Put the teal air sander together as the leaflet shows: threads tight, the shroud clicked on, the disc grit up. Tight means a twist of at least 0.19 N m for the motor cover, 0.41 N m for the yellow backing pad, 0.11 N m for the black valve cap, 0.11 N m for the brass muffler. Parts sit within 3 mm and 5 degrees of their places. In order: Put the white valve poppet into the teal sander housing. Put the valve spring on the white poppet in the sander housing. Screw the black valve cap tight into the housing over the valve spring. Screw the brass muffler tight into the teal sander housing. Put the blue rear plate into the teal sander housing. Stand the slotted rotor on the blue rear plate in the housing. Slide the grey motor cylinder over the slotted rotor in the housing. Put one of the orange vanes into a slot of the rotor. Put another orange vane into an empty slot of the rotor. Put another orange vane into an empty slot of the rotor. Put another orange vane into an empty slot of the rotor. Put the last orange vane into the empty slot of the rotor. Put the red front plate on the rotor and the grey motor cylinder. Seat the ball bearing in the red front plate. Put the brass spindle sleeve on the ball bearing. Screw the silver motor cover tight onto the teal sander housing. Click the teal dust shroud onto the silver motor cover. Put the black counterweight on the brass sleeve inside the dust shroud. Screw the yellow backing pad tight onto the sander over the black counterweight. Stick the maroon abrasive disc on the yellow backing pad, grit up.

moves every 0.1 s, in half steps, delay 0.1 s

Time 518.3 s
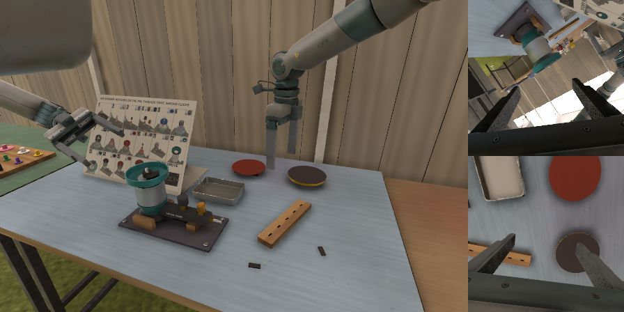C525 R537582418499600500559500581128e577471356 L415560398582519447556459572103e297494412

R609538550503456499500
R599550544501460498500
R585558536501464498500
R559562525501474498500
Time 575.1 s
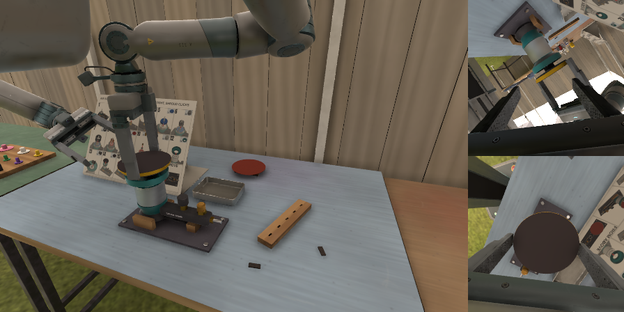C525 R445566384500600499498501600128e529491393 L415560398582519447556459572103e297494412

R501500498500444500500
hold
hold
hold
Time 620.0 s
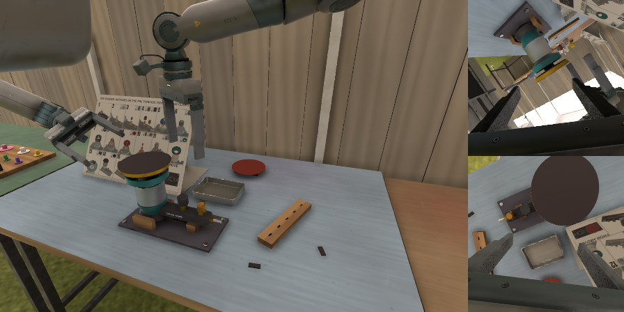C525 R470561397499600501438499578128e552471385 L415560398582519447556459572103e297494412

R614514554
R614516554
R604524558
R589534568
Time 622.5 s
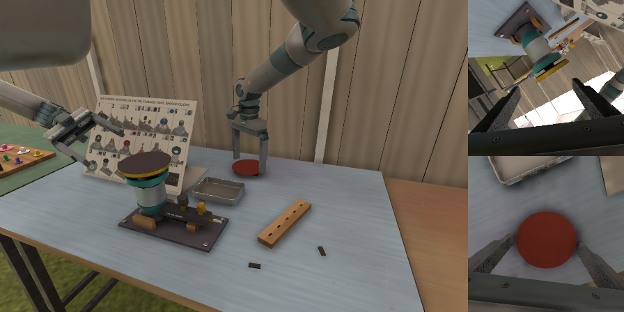C525 R512601450500600500438499578128e546489384 L415560398582519447556459572103e297494411

R500506500
hold
hold
hold
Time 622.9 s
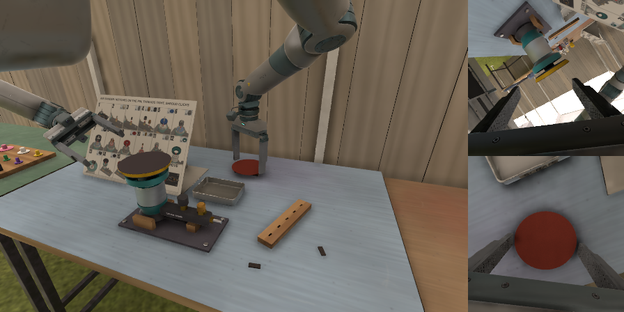C525 R512602450500600500438499578128e545490384 L415560398582519447556459572103e297494411

hold
R501498496
hold
R502500494
hold
R501502496
R501504496
R501504498
R501504498
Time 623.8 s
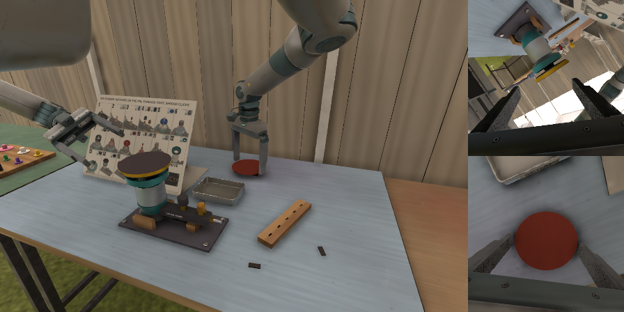C525 R512603450500600500438499578128e545490384 L415560398582519447556459572103e297494411

hold
R501502498
R501502496
R501504496
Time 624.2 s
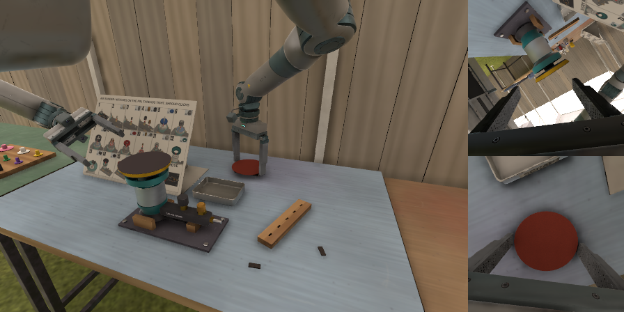C525 R512603450500600500438500578128e544491384 L415560398582519447556459572103e297494411

hold
hold
hold
R499498497500500500497
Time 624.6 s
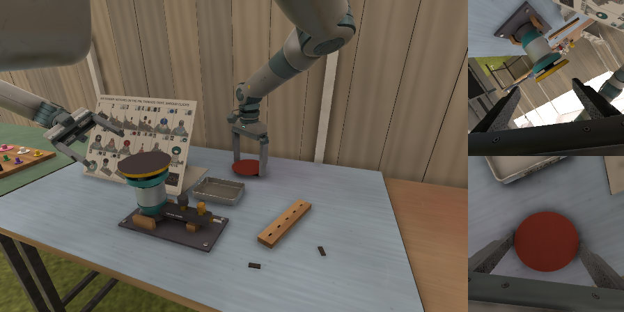C525 R512604450500600500438499578128e544491384 L415560398582519447556459572103e297494411

hold
hold
R501498498500500500497
hold
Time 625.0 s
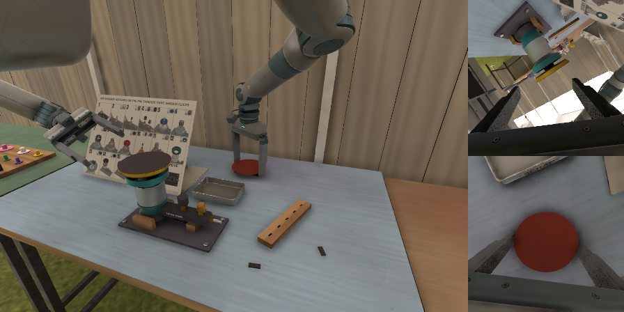C525 R512604450500600500438500578123e544491384 L415560398582519447556459572103e297494411

R501498498500500500497
hold
hold
R501498496
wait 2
R501492496
R502484494
R502474494
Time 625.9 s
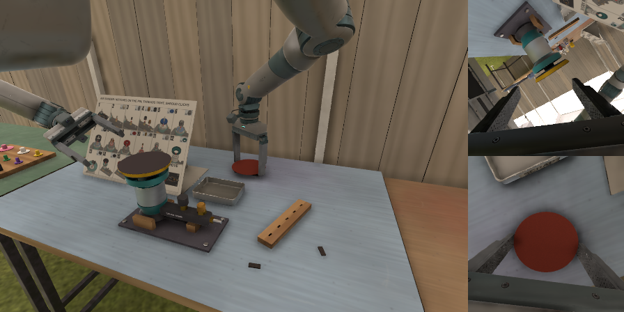C525 R512604450500600500438500578123e544491384 L415560398582519447556459572103e297494411

R503468493
R503468493
R504474495
R501482496
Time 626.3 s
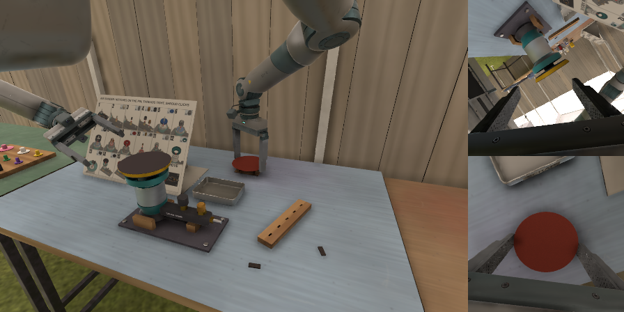C525 R512600449500600500438500578123e546489384 L415560398582519447556459572103e297494411

hold
hold
hold
hold
R500484489
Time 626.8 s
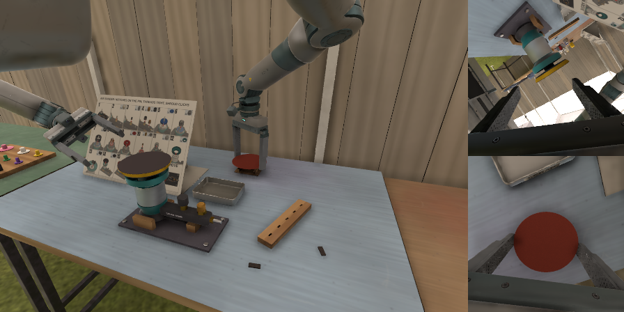C525 R512598449500600500438500578123e547487384 L415560398582519447556459572103e297494411

R497468480
R491448464
R486436449e540452486
R480432436
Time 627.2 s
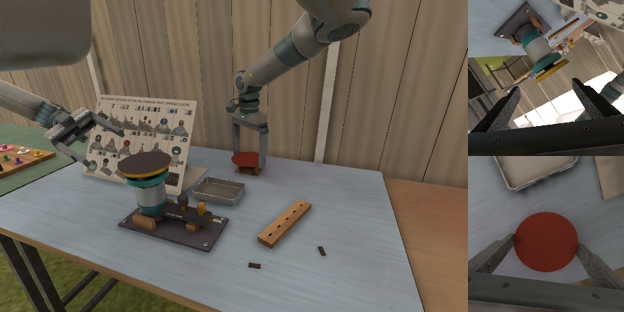C525 R512594447500600500438500578123e550485383 L415560398582519447556459572103e297494411

R476434426
R472436420
R470438417
R470440417
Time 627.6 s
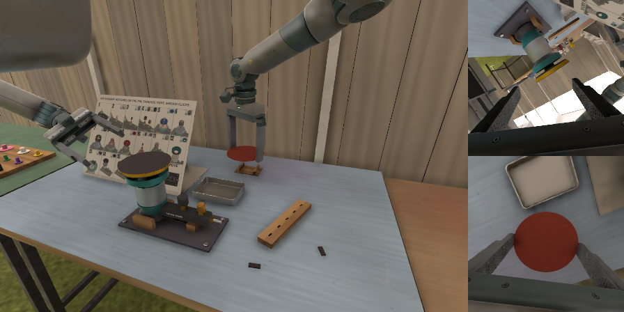C525 R508584436500600501438499578123e557477379 L415560398582519447556459572103e297494411

R470438417
R471440415
R473438416
R472438418
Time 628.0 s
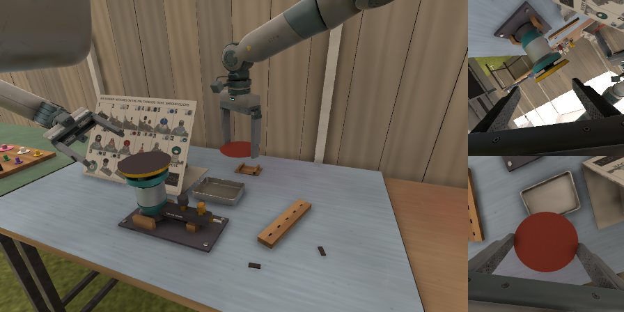C525 R503575424500600501438499578123e562471375 L415560398582519447556459572103e297494411

R470438419e519464486
R461444424
R453452428
R439464437497500501500
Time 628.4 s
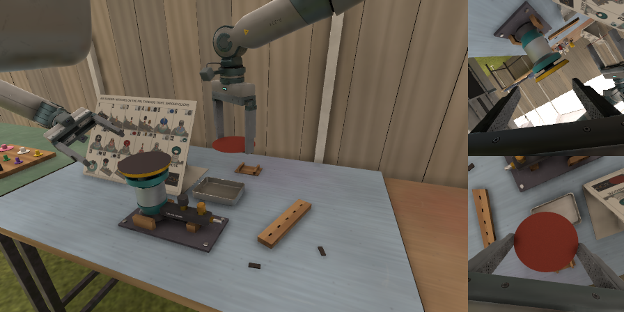C525 R498566412500600501438499578123e566466372 L415560398582519447556459572103e297494411

R428474443
R417482448
R412486450
R409486453
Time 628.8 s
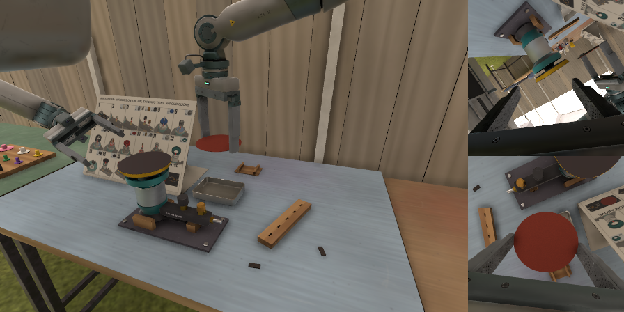C525 R487562404500600500438500578123e563466375 L415560398582519447556459572103e297494412

R409486453e440512554
R409486453
R409486453
R410486451
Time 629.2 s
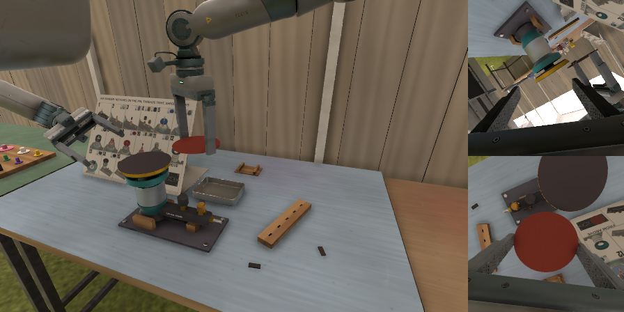C525 R473560397500600500438500578123e555468383 L415560398582519447556459572103e297494412

R410486451
R410486451
R411488454
R413494455
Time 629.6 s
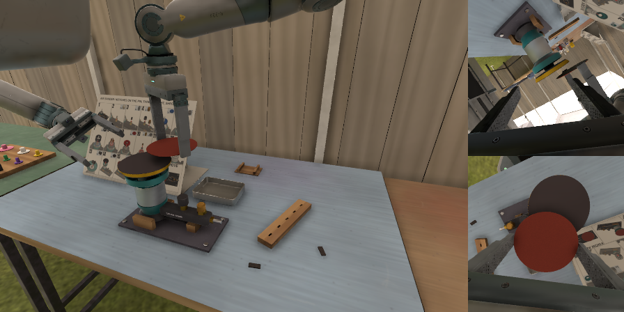C525 R459558390500600500438500578123e544471391 L415560398582519447556459572103e297494412

R418504457
R436516466
R458524477
R478522485
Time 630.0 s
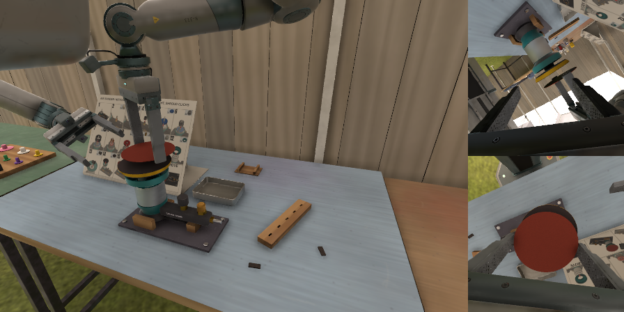C525 R447559385500600500438500578123e531476397 L414560398582519447556459572103e297494412

R492514493
hold
hold
hold
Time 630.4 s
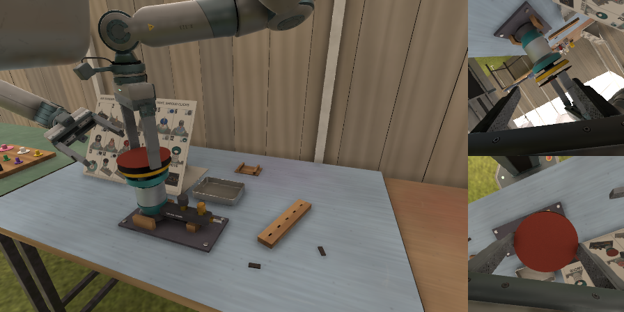C525 R445561384500600500438500578123e528479398 L415560398582519447556459572103e297494412

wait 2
R499498497
R498500499
hold
R498502499
R501504498e497496503
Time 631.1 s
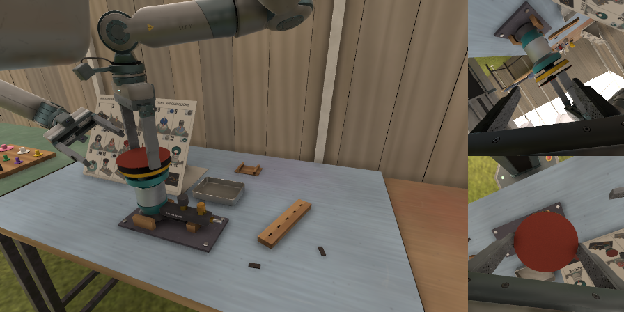C525 R445561384499600500438500578123e527479398 L415560398582519447556459572103e297494412

R501506498
hold
R501504496
R501504496
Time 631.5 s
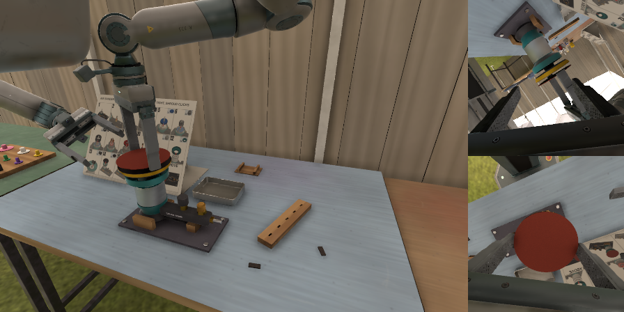C525 R445562384500600500438500578123e527479398 L415560398582519447556459572103e297494412

R501504496
hold
R501502498
R501502498
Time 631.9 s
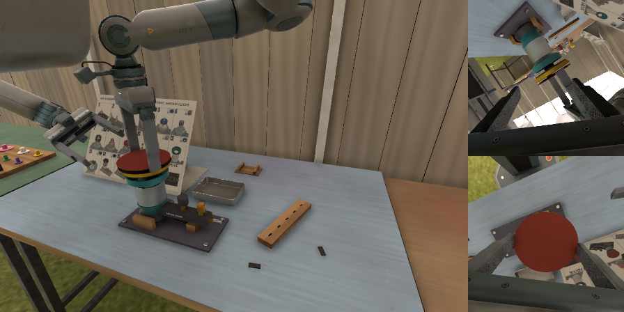C525 R445563384500600500438500578123e527479398 L415560398582519447556459572103e297494412

R501504498
hold
R501504496
hold
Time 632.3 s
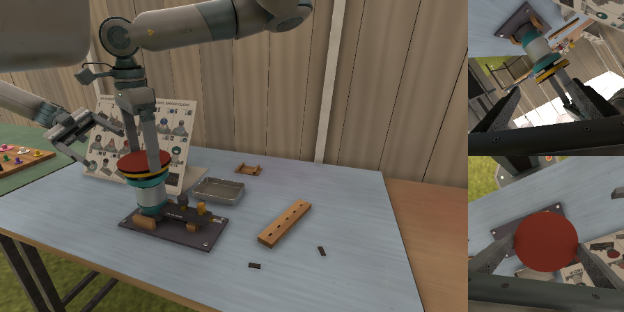C525 R445564384499600499438500578123e527480398 L415560398582519447556459572103e297494412

R501504496
R501498496
hold
hold
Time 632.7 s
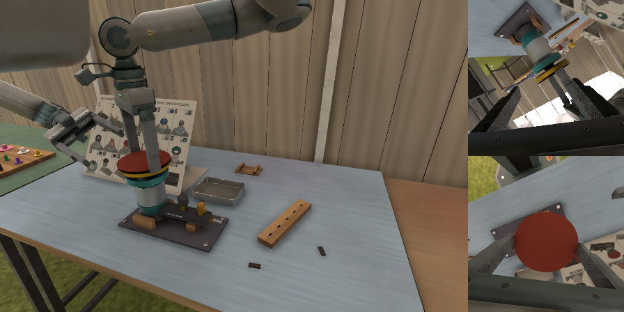C525 R445564384500600499438501578123e527480398 L415560398582519447556459572103e297494412

R501498498
hold
hold
R499498497502500501505
hold
